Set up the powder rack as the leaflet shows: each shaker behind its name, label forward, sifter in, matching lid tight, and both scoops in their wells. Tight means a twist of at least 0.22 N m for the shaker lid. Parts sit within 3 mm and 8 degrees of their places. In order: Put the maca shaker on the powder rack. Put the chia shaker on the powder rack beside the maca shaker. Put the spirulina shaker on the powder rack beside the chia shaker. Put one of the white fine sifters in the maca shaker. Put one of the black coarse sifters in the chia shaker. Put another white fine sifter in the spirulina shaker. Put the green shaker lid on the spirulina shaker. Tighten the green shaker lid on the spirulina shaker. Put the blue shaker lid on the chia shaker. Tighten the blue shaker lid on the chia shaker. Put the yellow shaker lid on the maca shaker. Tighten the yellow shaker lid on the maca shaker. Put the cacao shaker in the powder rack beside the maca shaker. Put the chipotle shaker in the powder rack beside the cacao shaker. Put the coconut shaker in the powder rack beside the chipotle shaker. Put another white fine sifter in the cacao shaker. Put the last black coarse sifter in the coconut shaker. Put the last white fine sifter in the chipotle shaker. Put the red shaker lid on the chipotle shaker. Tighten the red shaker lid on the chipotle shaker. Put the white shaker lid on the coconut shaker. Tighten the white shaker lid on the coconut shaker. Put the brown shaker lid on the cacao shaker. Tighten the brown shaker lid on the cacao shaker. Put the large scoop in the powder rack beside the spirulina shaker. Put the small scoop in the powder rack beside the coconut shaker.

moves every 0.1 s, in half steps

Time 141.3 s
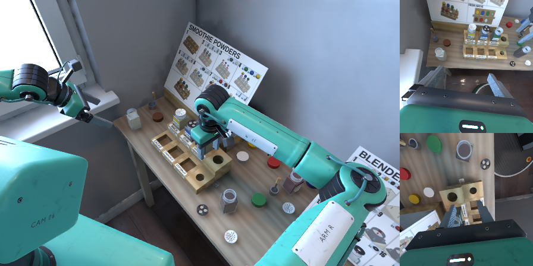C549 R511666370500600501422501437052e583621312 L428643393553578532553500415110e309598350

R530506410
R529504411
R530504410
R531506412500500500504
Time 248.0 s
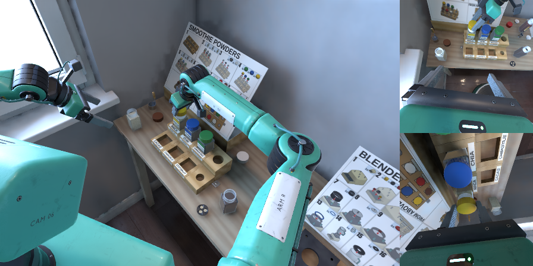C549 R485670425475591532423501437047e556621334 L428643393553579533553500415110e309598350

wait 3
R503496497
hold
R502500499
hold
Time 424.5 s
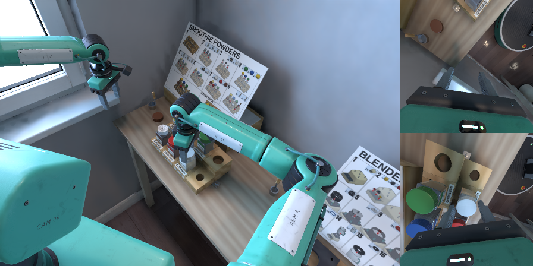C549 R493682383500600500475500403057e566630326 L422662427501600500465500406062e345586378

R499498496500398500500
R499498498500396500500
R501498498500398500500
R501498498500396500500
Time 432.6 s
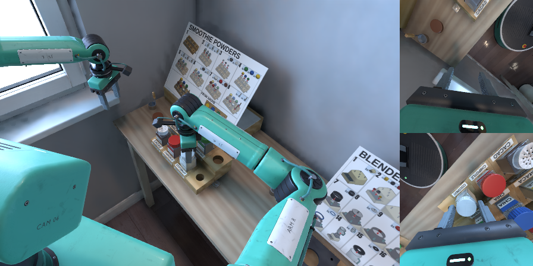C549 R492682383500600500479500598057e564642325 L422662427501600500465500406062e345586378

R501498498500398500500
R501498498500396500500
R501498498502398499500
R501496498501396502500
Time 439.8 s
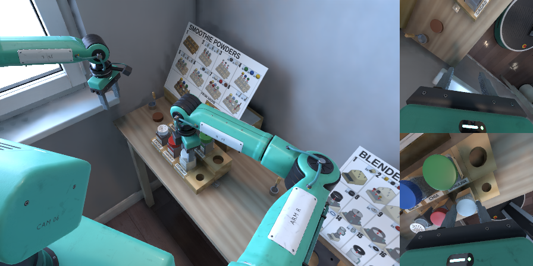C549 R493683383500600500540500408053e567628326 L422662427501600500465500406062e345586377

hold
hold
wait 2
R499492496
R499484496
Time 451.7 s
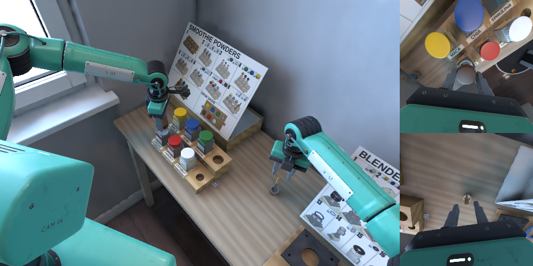C549 R571682362499600500589501455036e603625274 L469675412500600500483500402047e384586388

L499514498
L498510499
hold
hold
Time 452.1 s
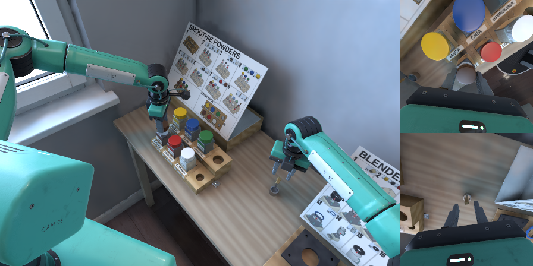C549 R571682362499600500589501455036e603625274 L469678412500600500482500402047e385588389

hold
hold
hold
L496498499
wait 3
L500500500
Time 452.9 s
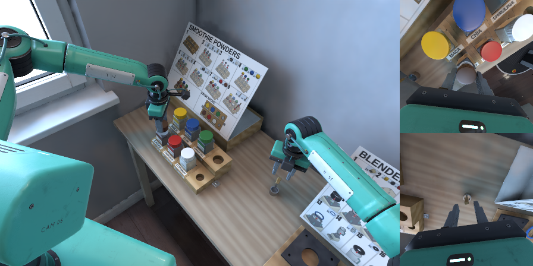C549 R571682362499600500589501455036e603625274 L468677412500600500482500402047e384588389

L500502500e509500502
L500504500
L500502500
L499502498
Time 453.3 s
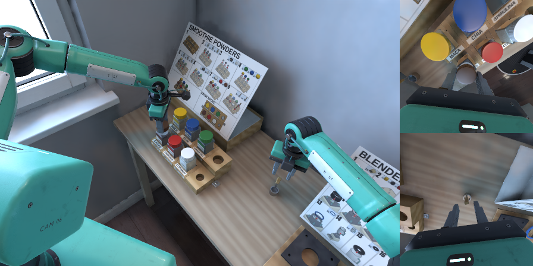C549 R571682362499600500589501455036e603625274 L469679412500600500482500402047e385587389

hold
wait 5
L498502499
L498504499
L498506499
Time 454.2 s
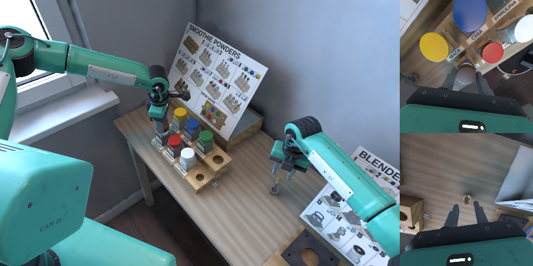C549 R571682362499600500589501455036e603625274 L469679412500600500482500402047e386588389

L498506499
L499504498
L499504498
L498504499
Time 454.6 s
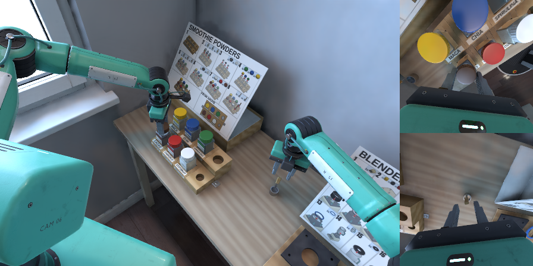C549 R571682362499600500589501455036e603625274 L469681412500600500483500402047e386589389

L498504499
L498504499
L498504499
L498498499
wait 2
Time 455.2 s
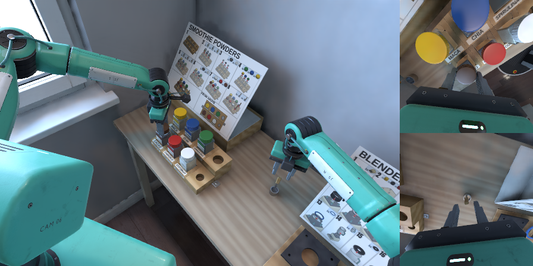C549 R571682362499600500589501455036e603625274 L469682412500600500482500402047e386589389

hold
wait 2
L499498498500504500500
L499500498500516500500
L498502499500534500500
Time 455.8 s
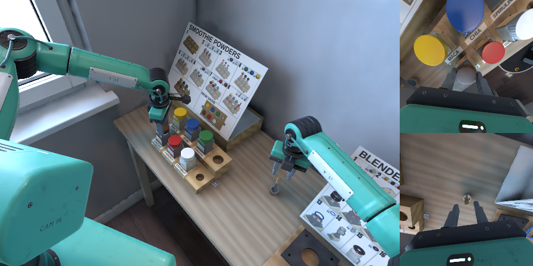C549 R571682362499600500589501455036e603625274 L469682412500600500474500404047e386589390

L497504497500562500500
L497502497500582500500
L498502499500590500500
L498502499500590500500
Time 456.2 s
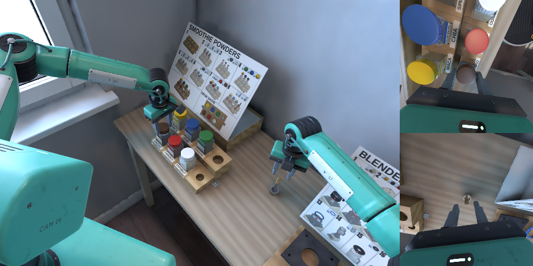C549 R571682362499600500589501455036e603625274 L469682412500600500423500436047e384593390

L498502499500592500500
L498502499500594500500
L498502499499594498500
L498502499499592498500
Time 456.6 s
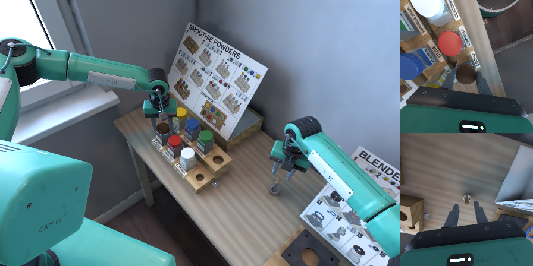C549 R571682362499600500589501455036e603625274 L469682412500600500400500493047e383596391

L498500499502590499500
L498500499502592499500
L498502499499592498500
L498502499499590498500
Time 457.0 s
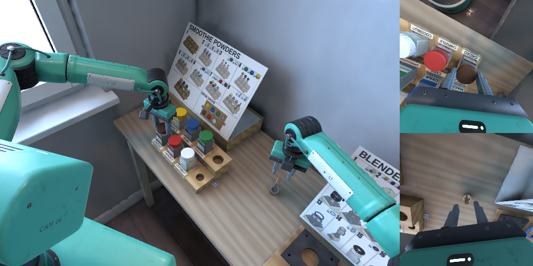C549 R571682362499600500589501455036e603625274 L468682412500600500424500565047e381599391

L498500499500592500500
L500500500500590500500
L500502500500590500500
L498502499499592498500
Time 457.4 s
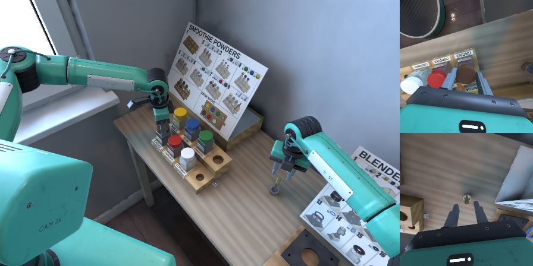C549 R571682362500600500589501455036e603625274 L468682412500600500484500599047e381602392

L498502499499590498500
L500500500500590500500
L500500500500590500500
L499502498500592500500
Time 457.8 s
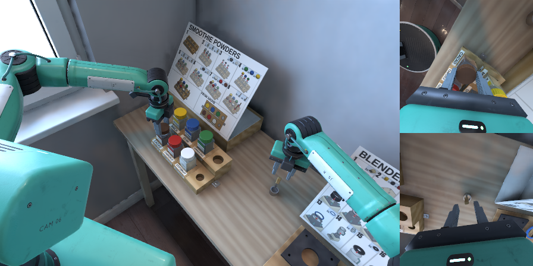C549 R571682362499600500589501455036e603625274 L468682412500600500550500586047e380605392

L499502498501592498500
L499500498499592498500
L499500498500592500500
L501502498500590500500
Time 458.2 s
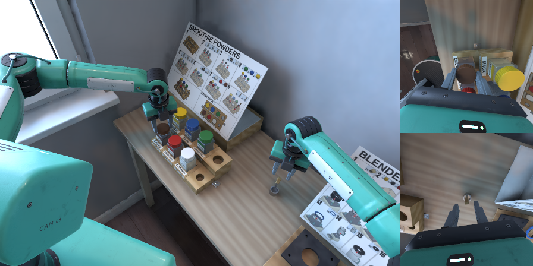C549 R571682362499600500589501455036e603625274 L468682413500600500594500533047e379607392

L499502498500592500500
L499500498500592500500
L499500498499590498500
L499502498499590498500
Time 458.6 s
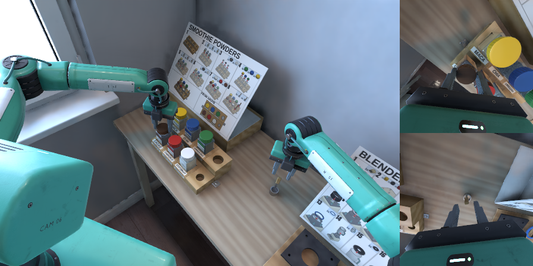C549 R571682362499600500589501455036e603625274 L469682413500600500594500465047e379609392

L499502498502590499500
L499500496502586499500
L499500496500572500500
L499502498500550500500
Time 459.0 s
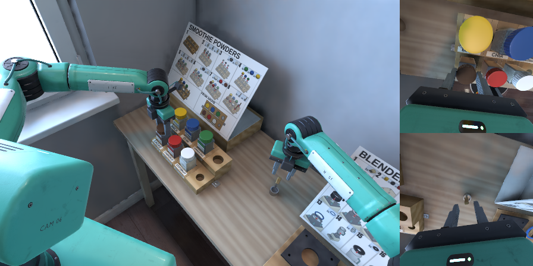C549 R571682362499600500589501455036e603625274 L469682412500600500562500422047e379610392

L499500498500524500500
hold
hold
L498500499500500500515
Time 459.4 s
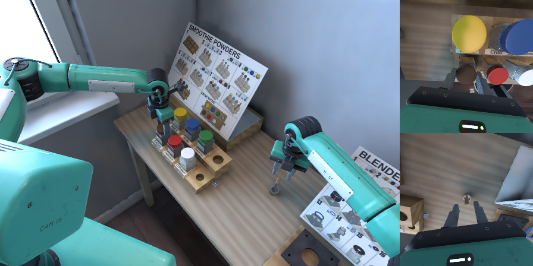C549 R571682362500600500589501455036e603625274 L469682412500600500553500415047e379611392

L498500499500500500510
hold
L499498498
L499498498499496498500
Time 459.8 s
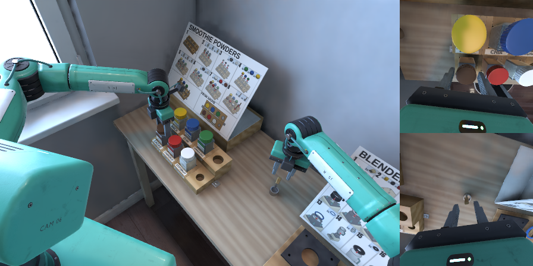C549 R571682362499600500589501455036e603625274 L469682412500600500554500416057e379611392

L497498497499476498500
L495496497500452500500
L496496499500426500500
L498496499500406500500e506494500
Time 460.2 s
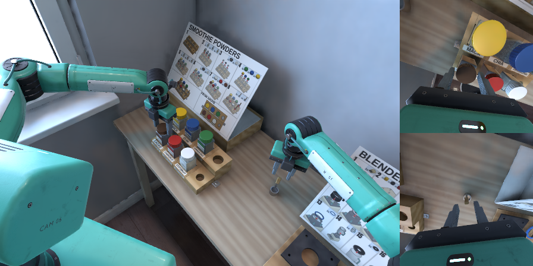C549 R571682362500600500589501455036e603625274 L469682412500600500579500439057e378611392

L498498499500398500500
L498498499500396500500
L498498499500396500500
L498498499500394500500e504494501
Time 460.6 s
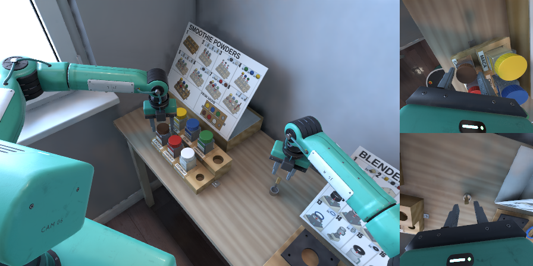C549 R571682362499600500589501455036e603625274 L469682412500600500599500513057e379610392

L499498498499396498500
L499498498499396498500
L498500499500398500500
L498498501500398500500e506494500
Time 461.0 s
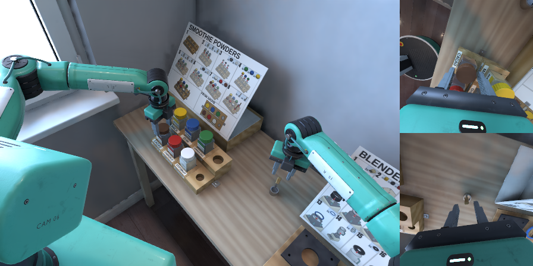C549 R571682362499600500589501455036e603624274 L469682412500600500552500585057e379609392

L498498499500398500500
L499498498500396500500
L499500498500396500500e506496500
L498498499500396500500
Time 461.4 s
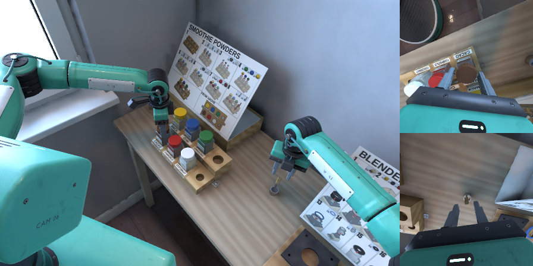C549 R571682362499600500589501455036e603624274 L469682412500600500476500597057e380607392

L498496499500396500500
L498498499500398500500
L498498499500398500500e504492499
L498498499500396500500
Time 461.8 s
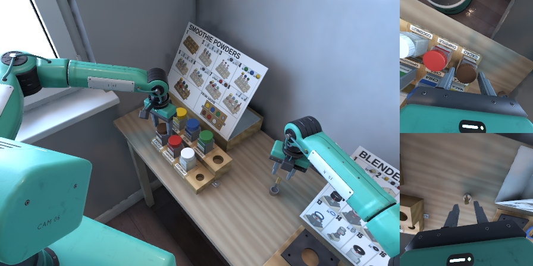C549 R571682362500600500589501455036e603624274 L468682412500600500414500551057e380606392

L498498499500396500500
L498498499502396499500
L498500499500398500500
L498500499500398500500e508492500
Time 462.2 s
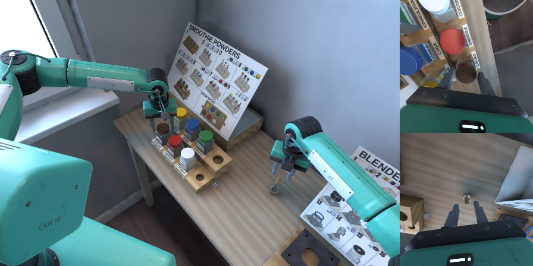C549 R571682362500600500589501455036e603624274 L468682412500600500403500474057e380605392

L498500499500396500500
L499496498500398500500
L499496498500396500500
L499498498500402500500e508492500
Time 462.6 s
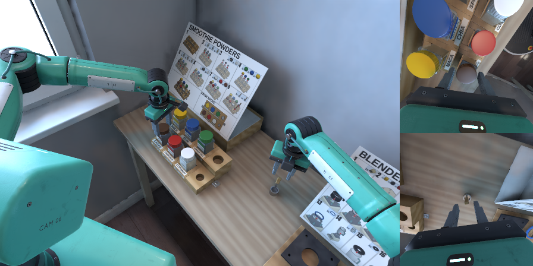C549 R571682362499600500589501455036e603625274 L469682412500600500442500418057e380603392

L498500499500422500500
L498498501500444500500
L498498501500472500500
hold
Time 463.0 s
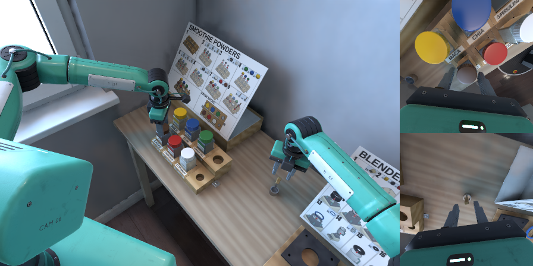C549 R571682362499600500589501455036e603625274 L469682412500600500483500401057e381601392

hold
L499498496499500498497
hold
L498498499500500500497
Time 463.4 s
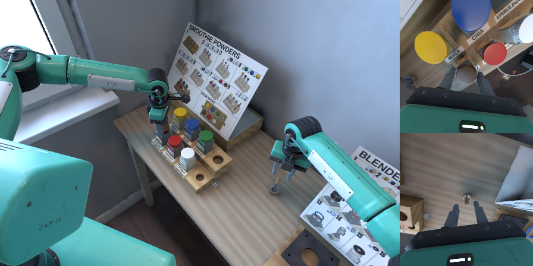C549 R571682362499600500589501455036e603625274 L469682412501600500483500401051e381602392

hold
L498498499500500500497
hold
L498498499500500500497
hold
L500498500500500500497
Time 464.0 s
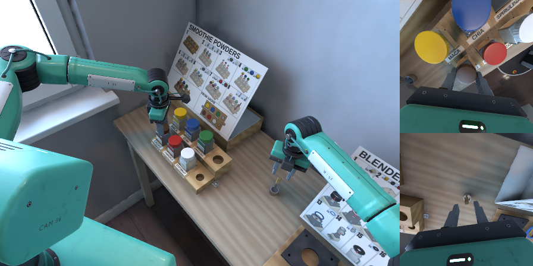C549 R571682362499600500589501455036e603625274 L469682412500600500483500401047e381602392

hold
L498498499502500499497
hold
hold
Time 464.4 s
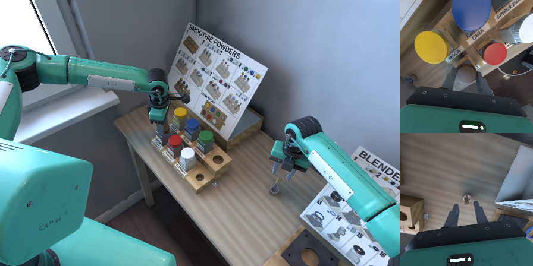C549 R571682362499600500589501455036e603625274 L469682412500600500483500401046e381601392

hold
L498500499500510500500
L498500499500526500500
L498502499500548500500
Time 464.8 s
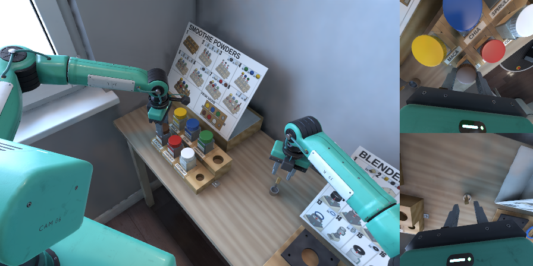C549 R571682362499600500589501455036e603625274 L469682412500600500469500405046e381602392

L498502499500574500500
L498504501500588500500
L498502501500592500500
L498502501500592500500
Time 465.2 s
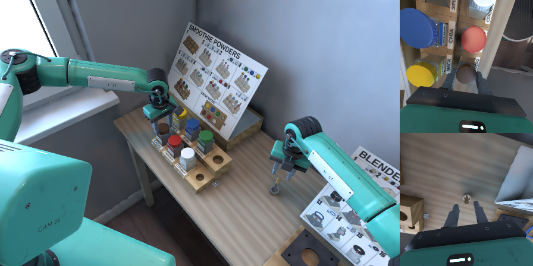C549 R571682362500600500589501455036e603625274 L469682412500600500418500443046e380604392

L498502501502592499500
L498502501502592499500
L498502501500592500500
L500502500500590500500
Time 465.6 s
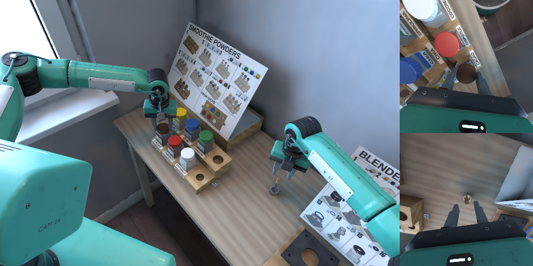C549 R571682362499600500589501455036e603625274 L469682412500600500400500509046e380606392

L499502498501590498500
L498502499501592498500
L498502499500592500500
L500502500500594500500
